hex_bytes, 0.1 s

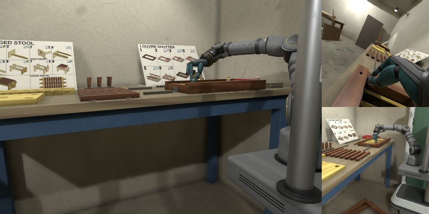R 132 36 898, -24 89 -40, -92 -34 -19, 0, tips 13 29 105, 14 45 106, 5 37 57. Base. Camera 893, 0 17 99, 100 2 0

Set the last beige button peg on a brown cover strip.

80F8077E2800800800FFF800800800800800800800800800800800800
